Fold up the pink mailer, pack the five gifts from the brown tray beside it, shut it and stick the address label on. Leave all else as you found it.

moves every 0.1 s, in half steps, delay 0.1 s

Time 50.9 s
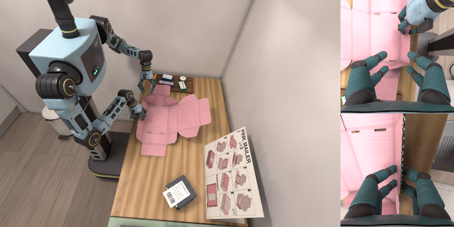C553 R466728411537593499407537503000t518494631i519507631m481507631r481494630e412677343 L473697443505590457400507503041t519528631i519472631m481472631r481528632e415662518

R499502494e603456466
Re573468477
hold
hold
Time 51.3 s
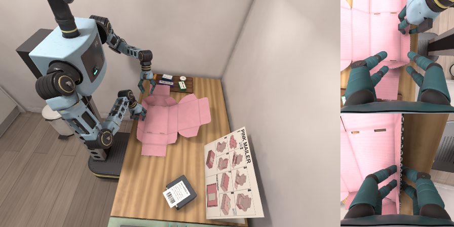C553 R466728410536593499407537503000t518494631i519507631m481507631r481494630e430671336 L473697443505590457400507503041t519528631i519472631m481472631r481528632e415662518

R497498498
hold
R497498498500500500500
R498500499
Rt500511495i500478487m500480488r500517491 Lt500499500i500502500m500502500r500497499
R498498499t500502499i500496498m500496498r500503498 Lt500495499i500507499m500507499r500491498
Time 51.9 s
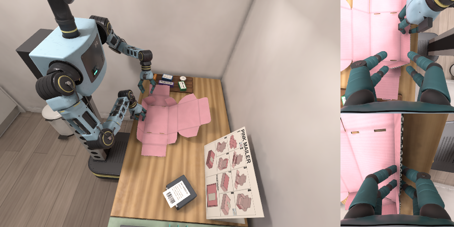C553 R466728410536593499407536503000t518494631i519507631m481507631r481494630e431670336 L473697443505590457400507503041t519528631i519472631m481472631r481528632e415662518

Rt500498500i500502500m500502500r500498500 Lt500499500i500502500m500502500r500497499
Rt500496500i500504500m500504500r500496500 Lt500495499i500507498m500507498r500492498
Rt500492500i500507500m500507500r500492500 Lt500501501i500498501m500498501r500503501
Rt500485500i500514499m500514500r500485500 Li500498501
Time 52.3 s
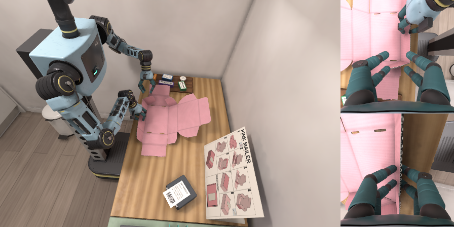C553 R466728410536593499407536503003t518491631i519510631m481510631r481491630e431670336 L473697443505590457400507503032t519525630i519477630m481477630r481522630e415662518

Rt500489500i500511500m500510500r500489501 Li500497501m500496501
Ri500506500 Lm500498500
hold
hold
hold
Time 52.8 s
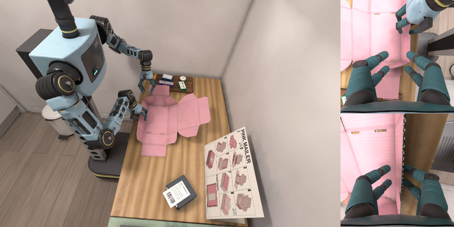C553 R466728410536593499407536503026t518479631i519521631m481521631r481479631e431670336 L473697443505590457400507503036t519526631i519474631m481474631r481526631e415662518

hold
R493486500
R480452501
R468422497503504502500
R462416489509514508500
R465432476516528516500 L491508492506498495500
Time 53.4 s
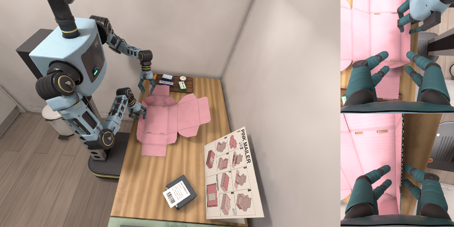C553 R463722410536593499407536503026t518479631i519521631m481521631r481479631e431670335 L473697443505590457400507503036t519526631i519474631m481474631r481526631e415662518

R472460466523542523500 L476532471521496483500
R480482458530552527500 L460554449534494472500
R484496453535558531500 L450568435542492463500
R486500449535558531500 L446570430543492462500
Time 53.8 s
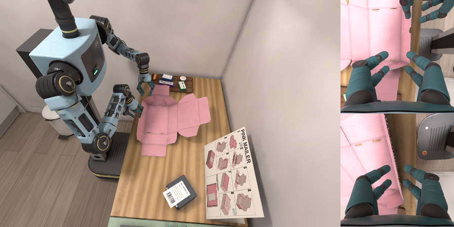C553 R458713405524597506407521530026t518479631i519521631m481521631r481479631e424670327 L470703439514594468401516503036t519526631i519474631m481474631r481526631e414666513

R488502451535558531500 L448572431544490460500
R487502452535558531500 L459576436539492464500
R485504454535558531500 L483582450529494471500
R485504454536558532500 L507584468517498482500
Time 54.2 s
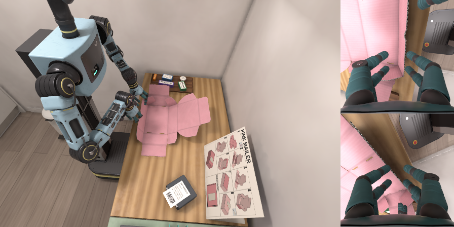C553 R456714398511598518418499558026t518479631i519521631m481521631r481479631e417668320 L464714430533594490406534503036t519526631i519474631m481474631r481526631e411672503

R487504452535558534500 L522578486
R487502455535558534500e437462447 L522560496502500497500
R485502454535558531500 L514536500
R485504454535558531500 L506516502
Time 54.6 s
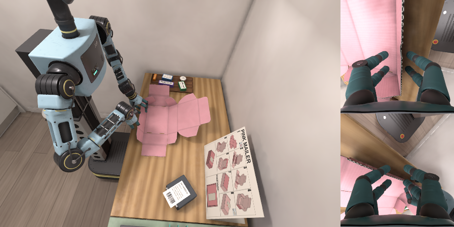C553 R454714391502593536444471578026t518479631i519521631m481521631r481479631e407662310 L466727425540591498409540505036t519526631i519474631m481474631r481526631e411675496

R484504453535558531500
R484504453535558531500
R484504453535558531500
R487504459530550527500
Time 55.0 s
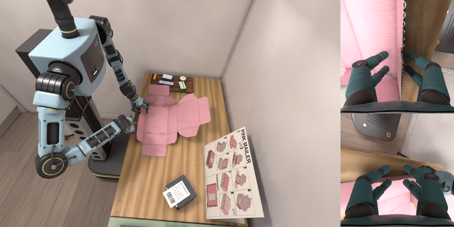C553 R452715383500585553479448583026t518479631i519521631m481521631r481479631e398653302 L467729425541591498409541505036t519526631i519474631m481474631r481526631e412675496

R492502473519534518500
hold
hold
hold
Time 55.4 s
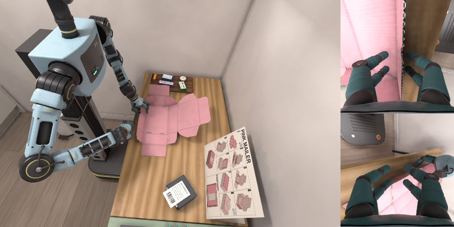C553 R450715378504577564505436577026t518479631i519521631m481521631r481479631e393646297 L467729425541591498409541505036t519526631i519474631m481474631r481526631e412675496

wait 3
R498500503 L498500503
R497500505 L499500504
hold
hold
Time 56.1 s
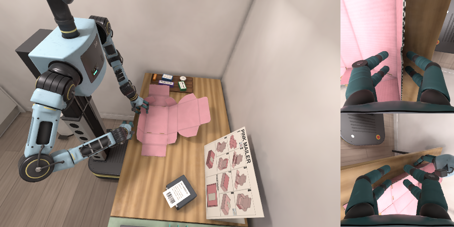C553 R450715378504577564505436577026t518479631i519521631m481521631r481479631e393646298 L467729426541591498409541505036t519526631i519474631m481474631r481526631e412675496

hold
L499498502499498504500t500495500i500503500m500503500r500496500
L498498499500496507500t500494500i500505500m500505500r500495500
L498498499500496507500t500494500r500495500
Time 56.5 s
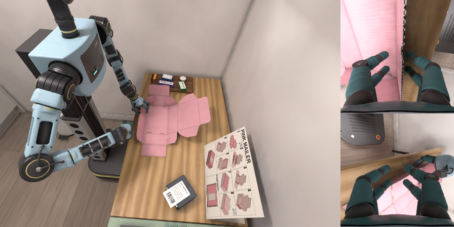C553 R450715378504577564505436577026t518479631i519521631m481521631r481479631e393646298 L467729426539592498408539504031t519523632i519476631m481476631r481524631e412675496

Lt500494500i500505500m500505500r500495500
L499498502t500494500i500505500m500505500r500495500
R499498502 L499498502t500494500i500505500m500505500r500495500
Lt500494500i500505500m500505500r500495500
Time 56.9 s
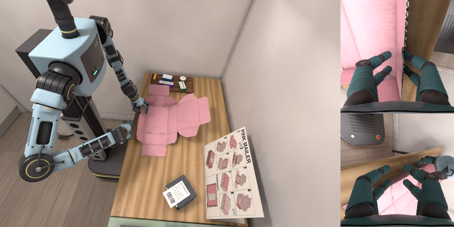C553 R450715378504577564505436577026t518479631i519521631m481521631r481479631e393646298 L467729426537593498407537504019t519517632i519481631m481481631r481519631e412675495

Lt500494500i500505500m500505500r500495500
Lt500494500i500505500m500505500r500495500
Lt500494499i500505500m500505500r500495500
Lt500494499i500505500m500505500r500495500
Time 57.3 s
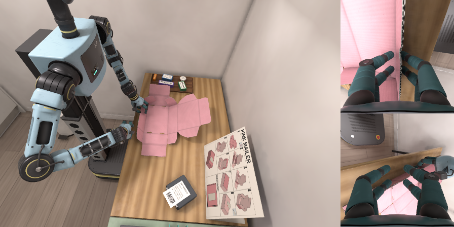C553 R450715378504577564505436577026t518479631i519521631m481521631r481479631e393646298 L467729426537593498407537504007t519510632i519487631m481487631r481513631e412675495

L499500502i500505500m500505500r500495500
L504506501499500504500t500497500i500505500m500505500r500495500
L509512501500500510500t500501500i500500499m500499500r500495500
L514512500501500520500t500492496i500511495m500511495r500489495
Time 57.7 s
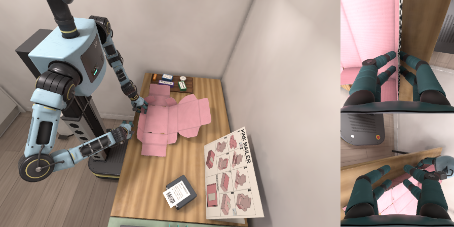C553 R450715378504577564505436577026t518479631i519521631m481521631r481479631e393646298 L468729426535594498407535504001t519507632i519490632m481490632r481508632e413675494

L516506501501500530500t500484491i500523487m500522487r500479487
L516500501501500537500t500478487i500531480m500531480r500471480
R500502500 L516498501501500542500
R508516491 L516496501502500540500r500473481
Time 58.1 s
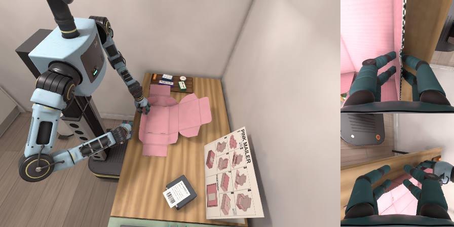C553 R450715378504577564505436577026t518479631i519521631m481521631r481479631e393646298 L470730426520598499402520504000t519505630i519492630m481492630r481505630e416676491

R517534482500498500500 L514496500502500540500
R524546475 L513498499503500538500
R527552470500496500500 L512500501502500536500
R527554470 L507500500500500524500
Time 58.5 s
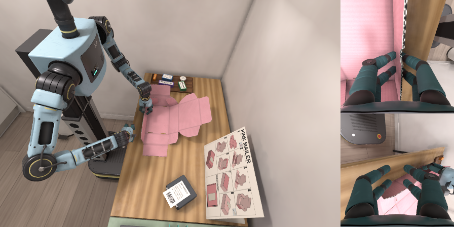C553 R453720376503577564504436577026t518479631i519521631m481521631r481479631e394649299 L472730426498600500400498504000t519505630i519492630m481492630r481505630e423677485

R526550472
R518534481
R508518491 L499500502
hold
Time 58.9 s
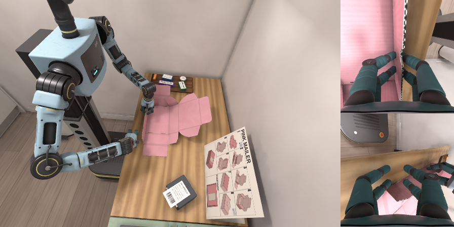C553 R457728371502576564504435576026t518479631i519521631m481521631r481479631e396653302 L472730426490599500401490504000t519505630i519492630m481493630r481505630e427676482

hold
hold
R519490496500498500500 L502500501
R540484491 L504500501
R563484485 L507500500
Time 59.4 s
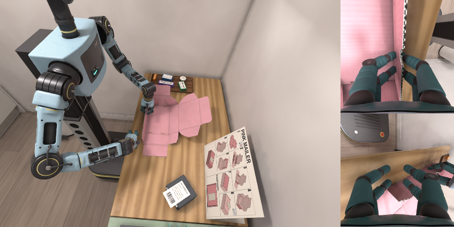C553 R458728371502577564504436577026t518479631i519521631m481521631r481479631e396653302 L472730426490599500401490504000t519505630i519492630m481493630r481505630e427676482

R574490483 L507500500
R581494495
R583496510 L501500503
R578494534 Li500529482m500527483
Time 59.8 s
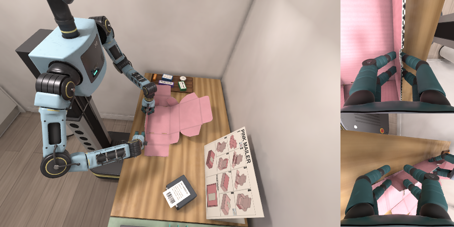C553 R469726368501576564503436576026t518479631i519521631m481521631r481479631e403657305 L474730425490599500401490504000t519505630i519492630m481493630r481506630e428676482

R570494553 L498500503
R556496567 Lr500471480
R542496570 L499500502502500501500
R528498565
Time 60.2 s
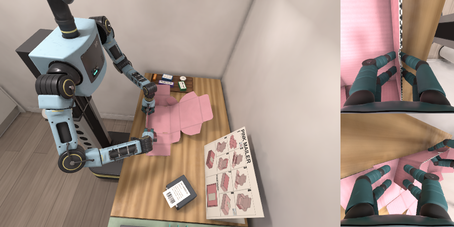C553 R482726377501576565503435576026t518479631i519521631m481520631r481479631e415664314 L474730425490599500401490503000t519504630i519492630m481493630r481506631e428676482

R518498558m500502501
R506498555m500501500 L497500501
R494500554i500505501
R484498552
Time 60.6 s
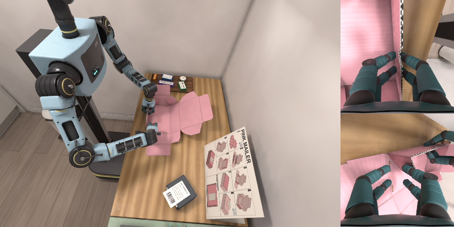C553 R486726385501577564503436577023t518479631i519517630m481521631r481479631e418666318 L474730426490599501401490503000t519505630i519492630m481493630r481506631e428676482

R478500546i500505501
R476500539i500505501
R474500531
R481500521
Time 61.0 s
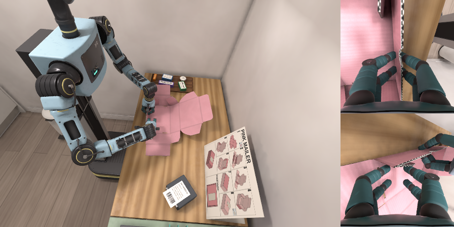C553 R483726393502577564503436577027t518479631i519521631m481521631r481479631e417668320 L474730426490599500401490503000t519505630i519492630m481493630r481506631e428676482

R489498505
R508496467
R525492428
R539490396
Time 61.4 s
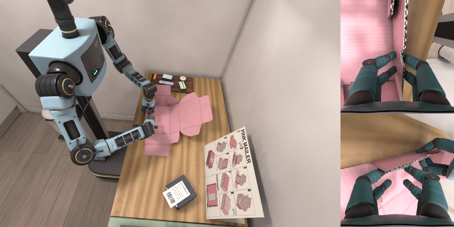C553 R481726394502577564503436577028t518479631i519523631m481521631r481479631e416668320 L474730426490599500401490504000t519505630i519492630m481493630r481506631e428676482

R546488383499500497500i500500499
R557488388501496488500i500498500
R568488401501488477500
R587492426504478455500i500498500
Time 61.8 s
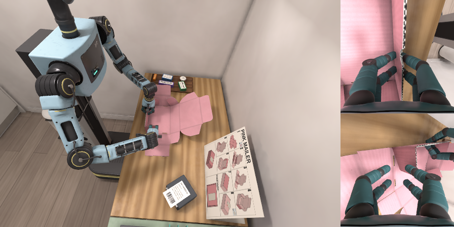C553 R489724376503576564502436576029t518479631i519523631m481521631r481479631e418663314 L474730425490599501401490503000t519505630i519492630m481493630r481506631e428676482

R601494450505470436500
R613502473507466425500
R619512482506468427500
R617532492504478445500
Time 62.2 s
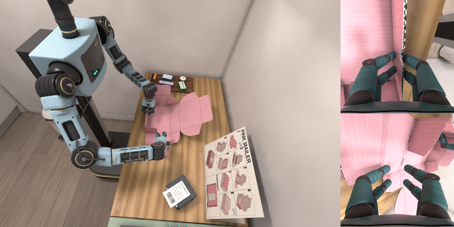C553 R505723366515571569471437572027t518479631i519522631m481521631r481479631e424663316 L474730425490599501401490503000t519505630i519492630m481493630r481506631e428676482

R606546507501488467500
R568538542498496484500
R525520570
R472500566
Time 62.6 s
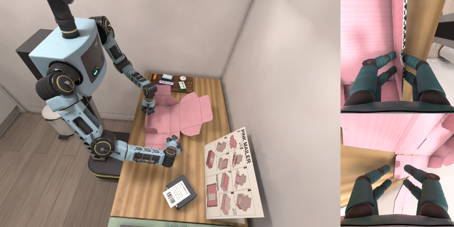C553 R523729366524564573449444565027t518479631i519522631m481521631r481479631e440662330 L474730425490599501401490503000t519505630i519492630m481493630r481506631e428676482

R436484544
R428466528
R436452529
R450450541
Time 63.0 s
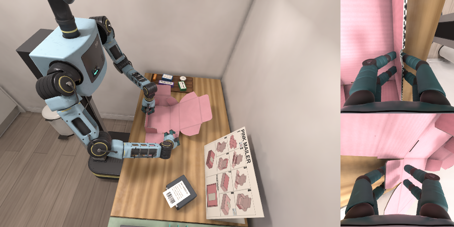C553 R515727375525565572449446567028t518478631i519522631m481521631r481478631e428667325 L474730426490599501401490504000t519505630i519492630m481493630r481506631e428676482

R462456552t500501500
R472464559t501502500
R484472562r500502499
R497482565t500501500r500504499
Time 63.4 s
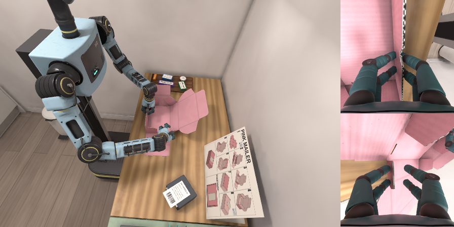C553 R510720382525565572449446567027t518479631i519522631m481521631r481476632e424667323 L474730425490599501401489503000t519505630i519492630m481493630r481506631e428676482

R509492569
R518504566t500499500r500505499
R520514560 Lt500479487m500526484r500470479
R517516543
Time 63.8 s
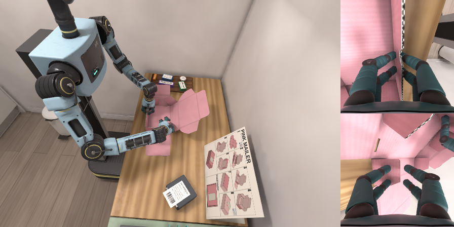C553 R511719394525565572449445566027t519479631i519522631m481521631r481479631e427669329 L474730426490599501401490503000t519505630i519492630m481493630r481506631e428676482

R507510522r500502499
R488490485
R472468452497500501500
R462454435487508508500r500499500
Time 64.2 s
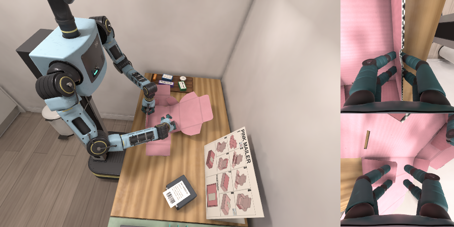C553 R512720397525565572449445566027t519479631i519522631m481521631r481481630e429669330 L474730426490599500401490503000t519505630i519492630m481493630r481506631e428676482

R463450436474516516500
R469458453460524526500r500498501
R480466469451528532500
R487472484448530534500
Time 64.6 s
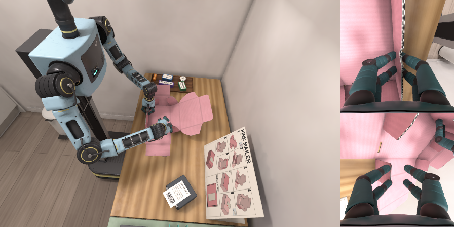C553 R506713386524577559460452578027t519479631i519522631m481521631r481480630e425665320 L474730425490599501401490503000t519505630i519492630m481493630r481506631e428676482

R492476490445532535500
R495478494445534535500
R496480495445534535500
R497482498445534535500
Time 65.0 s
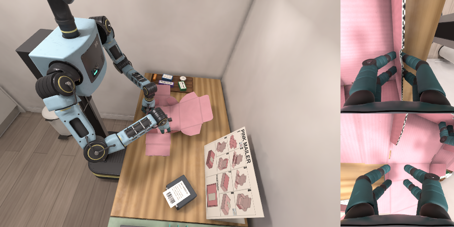C553 R505710384517593534481470593027t519479631i519522631m481521631r481479631e432663322 L474730426490599501401490503000t519505630i519492630m481493630r481506631e428676482

R497482498446532533500
R498486499460524523500
R498490499477514513500
hold
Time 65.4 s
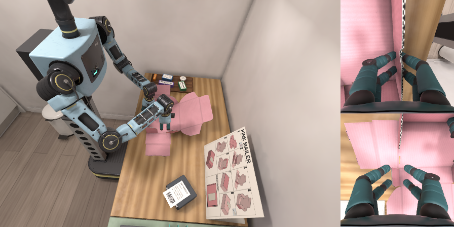C553 R504708383502600504501496600027t519479631i519522631m481521631r481479631e444660332 L474730426490599501401490503000t519505630i519492630m481493630r481506631e428676482

hold
hold
R497498501
R502504501500498500500t500488500i500512500m500512500r500487500 L500500500
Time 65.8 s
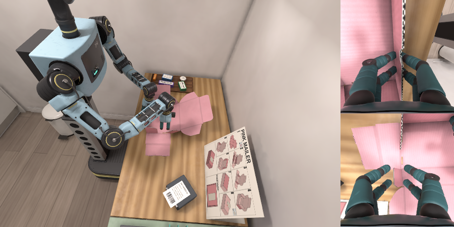C553 R504707383500600500504500600027t519479631i519522631m481521631r481479631e445660334 L474730426490599501401490503000t519505630i519492630m481493630r481506631e428676482

R511516502500494500500t500478500i500521500m500522500r500478500 L503500499499498502500
R514532505 L506500499499496502500
R511548502500494500500 L509500501500494500500
R504560501r500494500 L509500501
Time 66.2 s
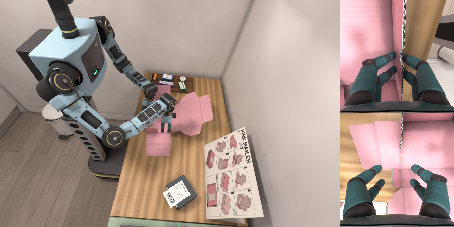C553 R506711383500600500501500600064t519459631i519539632m481540631r481461631e446660335 L474730425489599500401489502000t519505630i519492630m481493630r481506631e428676481

R500564500
R497554501
R497532501
Ri500501500
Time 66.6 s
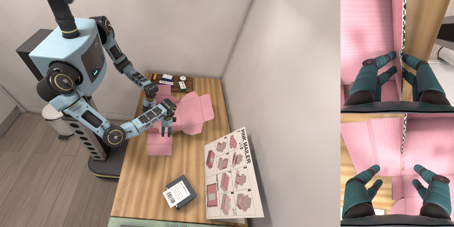C553 R506721383499600500500500600069t519457631i519542631m481543631r481457631e445661337 L476730426489599500401489501000t519505630i519492630m481493630r481506631e428676481

Li500528483m500525485
hold
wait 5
Rm500488500r500513500
Rm500492502r500508502
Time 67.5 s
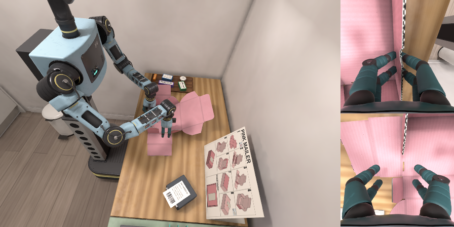C553 R506721383500600500500500600070t519457631i519543631m481543631r481457631e445661337 L476730426490599500401490501000t519505630i519492630m481493630r481506631e428676481

Rm500491501r500511500
Rm500491501r500510500
Rm500490500r500511500
Rm500490500r500509500
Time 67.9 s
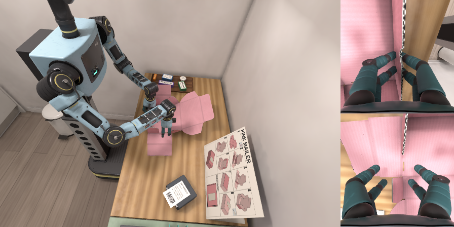C553 R506721383500600500500500600070t519457631i519543631m481531632r481470632e445661337 L476730426490599500401490501000t519505630i519492630m481493630r481506631e428676481

Rm500490500r500509500
Rm500490499r500510499
Rm500490499r500510499
Rm500490498r500510498
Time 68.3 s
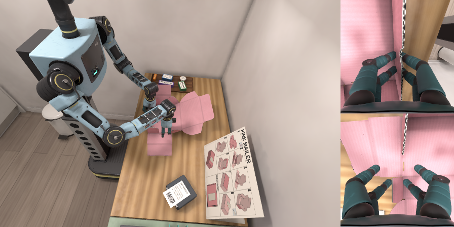C553 R506721383500600500500500600070t519457631i519543631m481520632r481481632e445661337 L476730426490599500401490501000t519505630i519492630m481493630r481506631e428676481

Rm500491498r500509498
Rm500491498r500509498
Rm500492498r500508498
Rm500494499r500505499 Lr500470478
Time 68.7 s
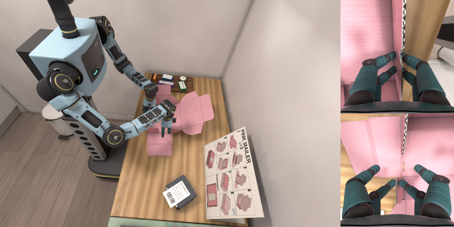C553 R506721383500600500500500600070t519457631i519543631m481510630r481491630e445661337 L476730426490599500401490501000t519505630i519492630m481493630r481506631e428676481

Rm500493498r500506498
R486504503m500492498r500509497
R471508507m500491497r500510496
R457516510m500490496r500511495
R454522510m500489495r500512494
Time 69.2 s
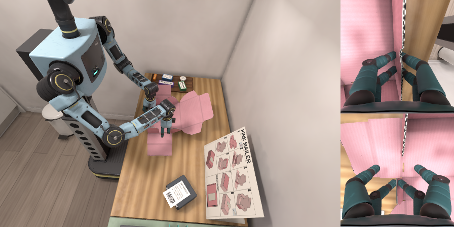C553 R505722383500600500500500600070t519457631i519543631m481508630r481492630e444662337 L476730426489599500401489500000t519505630i519492630m481493630r481506630e428676481

R457528510m500488494
R460532509
R464538514
R468542519
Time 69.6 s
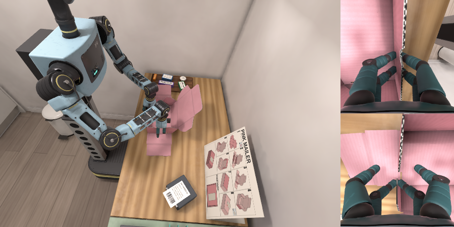C553 R498726385500600500500500600070t519457631i519543631m481507630r481493630e440665335 L475730426489599500401489501000t519505630i519492630m481493630r481506630e429676481

R476534518
hold
hold
hold
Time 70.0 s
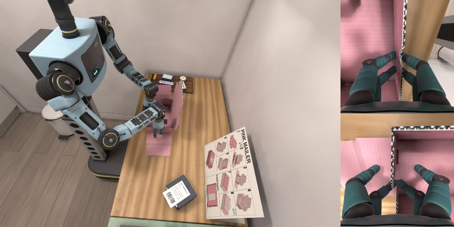C553 R494732388500600500500500600070t519457631i519543631m481507630r481493630e438666337 L475730426489599500401489501000t519505630i519493630m481493630r481506630e429676481

hold
Rt500515500i500487500m500496498r500505498
Rt500515502i500491501m500494497r500507497
Rt500516500i500487499m500491496r500509495
